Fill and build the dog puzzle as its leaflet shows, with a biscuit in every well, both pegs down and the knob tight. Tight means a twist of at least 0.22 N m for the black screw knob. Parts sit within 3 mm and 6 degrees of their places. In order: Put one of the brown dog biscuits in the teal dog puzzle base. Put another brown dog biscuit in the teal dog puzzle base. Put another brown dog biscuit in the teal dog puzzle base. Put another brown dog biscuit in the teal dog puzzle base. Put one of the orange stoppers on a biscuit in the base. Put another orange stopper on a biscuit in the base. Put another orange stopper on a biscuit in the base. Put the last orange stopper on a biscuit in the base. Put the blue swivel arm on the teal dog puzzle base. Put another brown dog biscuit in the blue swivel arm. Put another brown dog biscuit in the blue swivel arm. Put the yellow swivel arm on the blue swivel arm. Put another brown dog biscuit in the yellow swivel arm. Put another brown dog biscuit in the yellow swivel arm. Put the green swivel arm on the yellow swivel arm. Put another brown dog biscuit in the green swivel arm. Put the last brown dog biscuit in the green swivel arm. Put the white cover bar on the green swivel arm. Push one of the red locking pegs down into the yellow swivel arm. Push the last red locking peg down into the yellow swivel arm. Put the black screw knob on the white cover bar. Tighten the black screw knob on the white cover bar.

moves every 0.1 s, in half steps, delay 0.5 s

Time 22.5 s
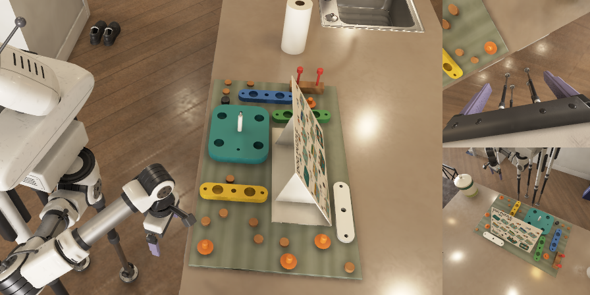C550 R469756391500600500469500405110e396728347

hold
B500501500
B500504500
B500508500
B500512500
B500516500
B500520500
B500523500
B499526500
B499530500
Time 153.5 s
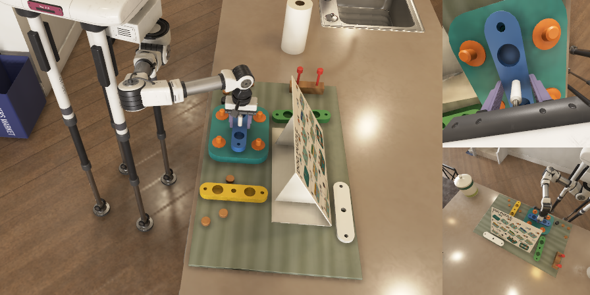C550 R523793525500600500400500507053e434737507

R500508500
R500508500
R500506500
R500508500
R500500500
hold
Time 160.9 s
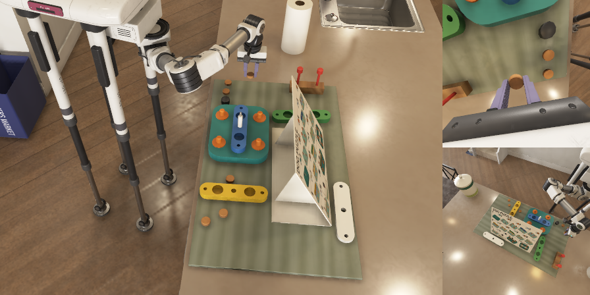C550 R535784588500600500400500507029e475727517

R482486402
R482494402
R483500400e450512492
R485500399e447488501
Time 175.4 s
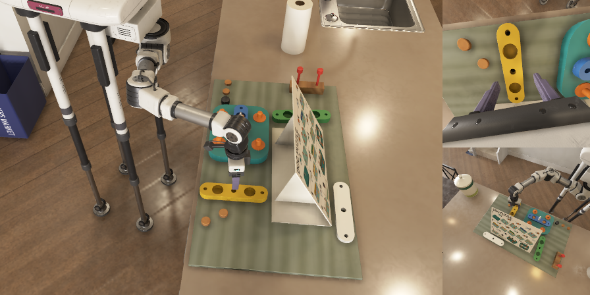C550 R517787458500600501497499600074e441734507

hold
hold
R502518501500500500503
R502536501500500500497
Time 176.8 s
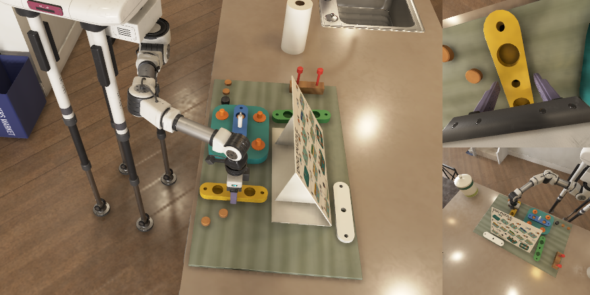C550 R517802457500600500507500600074e441742505

hold
hold
R500500500500500500460
R500500500500500500460
R500500500500500500460
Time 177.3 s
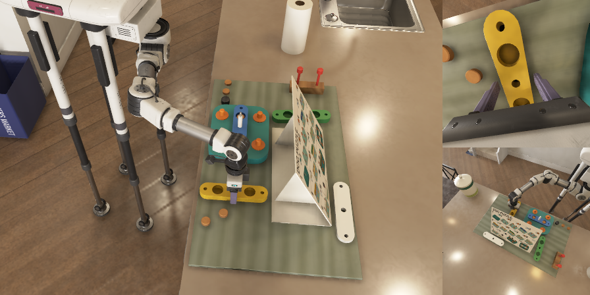C550 R517802457500600500507500600072e441742505

R500500500500500500490
R500500500500500500490
R500500500500500500490
hold
hold
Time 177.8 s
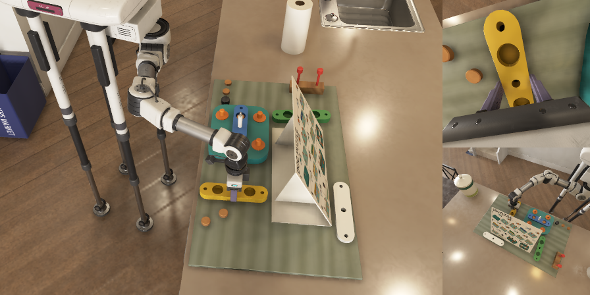C550 R517802457500600500507500600054e441742505

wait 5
R499478502
R501456503
R502436505500492500500
R500428509500482500500
R501428514500474500500
R503432520500468500500
R502432522500464500500
R501434523500462500500
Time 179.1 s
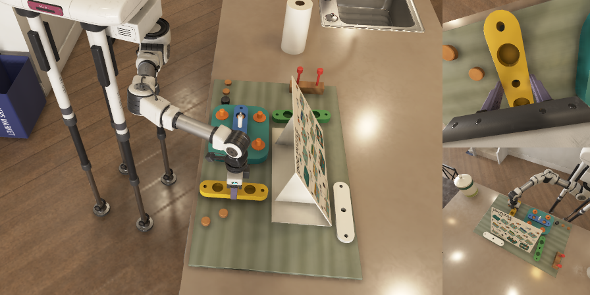C550 R517797457500600500507500600054e441740506

R502440526500464500500
R502450530500464500500
R503462540500464500500
R504472552502464501500
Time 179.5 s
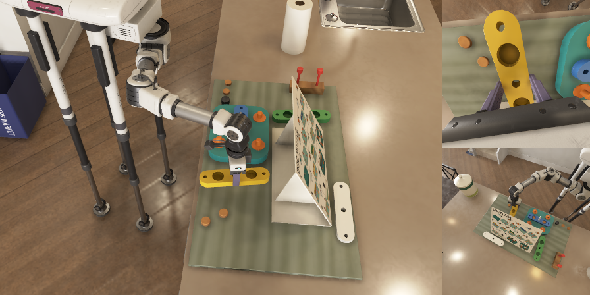C550 R518782460500600500488500599054e441733507

R505482559502464501500
R506490565500464500500
R507496567500464500500e481490506
R508498570502464501500e486490506
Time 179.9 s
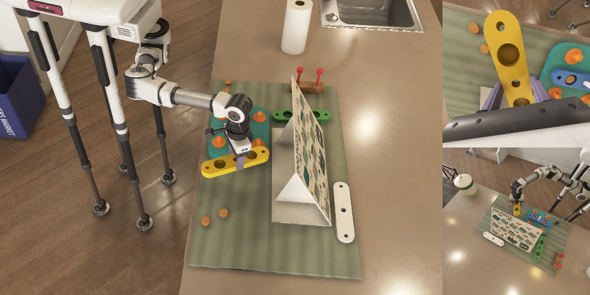C550 R518769466501600499461501592054e440727509

R508500570502464501500
R510500571500464500500
R510500571500464500500
R508498570502464501500
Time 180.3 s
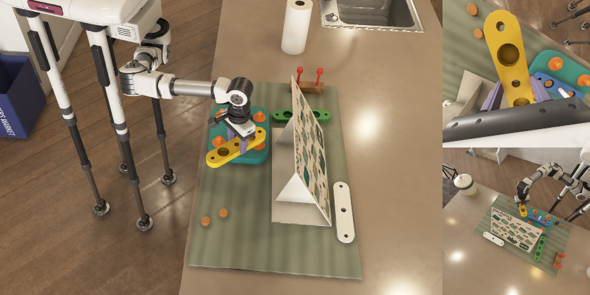C550 R519765476500600500440500580054e436725510

R506498569502464501500
R505500571500464500500
R505500571500464500500
R506500569502466501500
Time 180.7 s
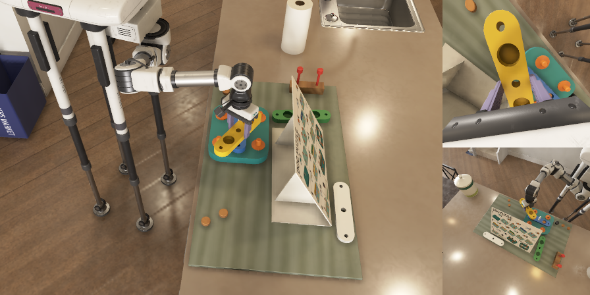C550 R521765494500600499418501558054e433723511

R506504562502470501500
R507510551500474500500
R505520534501484498500
R504526518
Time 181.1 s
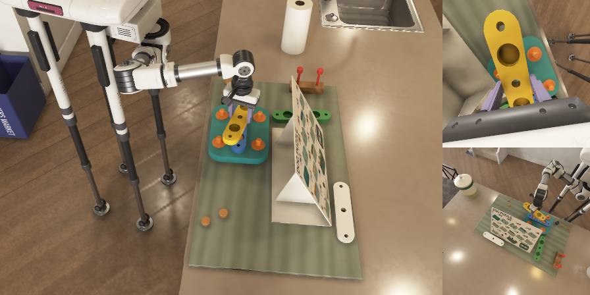C550 R522765509500600499406500533054e433723511

R502518505
R502506501
hold
hold
